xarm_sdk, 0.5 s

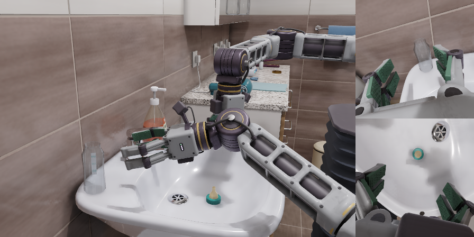R 512 123 896, 1 1 -100, 65 -76 0, 112. L 679 372 952, 95 18 -25, 19 -98 1, 82. Camera 365 999 1246, 30 -90 -30, -95 -32 0
right.set_servo_cartesian([512.2, 122.6, 895.6, 179.9, -0.9, 40.2])
right.set_gripper_position(850)
left.set_servo_cartesian([679.2, 372.3, 952.0, 178.1, -75.6, 12.9])
left.set_gripper_position(620)

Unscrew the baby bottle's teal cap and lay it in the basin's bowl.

right.set_servo_cartesian([481.6, 97.2, 947.8, 180.0, -0.3, 40.2])
left.set_servo_cartesian([671.3, 379.3, 969.1, 178.2, -75.6, 13.1])
left.set_gripper_position(850)
